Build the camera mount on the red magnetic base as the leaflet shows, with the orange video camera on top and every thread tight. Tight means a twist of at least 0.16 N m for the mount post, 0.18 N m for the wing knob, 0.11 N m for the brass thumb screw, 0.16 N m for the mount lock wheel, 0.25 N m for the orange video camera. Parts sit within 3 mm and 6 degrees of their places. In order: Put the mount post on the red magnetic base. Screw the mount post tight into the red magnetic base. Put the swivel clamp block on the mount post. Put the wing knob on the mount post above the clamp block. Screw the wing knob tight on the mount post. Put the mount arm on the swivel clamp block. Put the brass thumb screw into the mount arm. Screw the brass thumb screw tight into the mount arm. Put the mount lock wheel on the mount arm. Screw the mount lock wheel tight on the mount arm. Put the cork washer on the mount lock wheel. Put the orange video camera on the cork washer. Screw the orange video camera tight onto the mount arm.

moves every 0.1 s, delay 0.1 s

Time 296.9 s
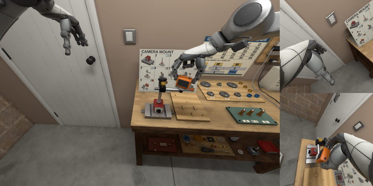C540 R549557345500600499422500563053t513516634i526585636m507585635r489546560e626487268 L437532367500600499493499400104t509510633i525388635m507387635r489387631e375538309

R500499499t500500499i500502500m500501500
Rt500499500i500502500m500501500
R501499499501493500500t499496500i500505500m500505500r500500501
R500499498501481500500t499493500i500507500m500508500r500498505
R500499498500468499500t499495500m500506500r500499506
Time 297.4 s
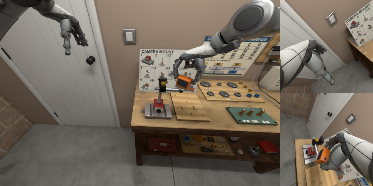C540 R550557345500600500430500571059t512513634i526588636m507588635r489546561e624483266 L437532367500600499493499400104t509510633i525388635m507387635r489387631e375538309

R501500500500457500500r500499506
R501500500500449501500r500499506
R501500500499446501500
R500499499499446500500e479515543
R499499499500447500500r500500501
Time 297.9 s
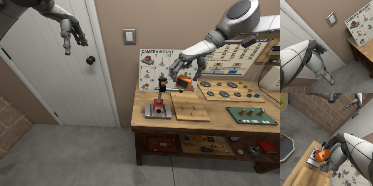C540 R550557344500600500400500500069t512508634i526593636m507594635r489543570e628498281 L437532367500600499493499400104t509510633i525388635m507387635r489387631e375538309

R498499499500447500500
R499500499499446499500
R500500499499446499500e460504538
R499500500499447499500
R499499499500447498500
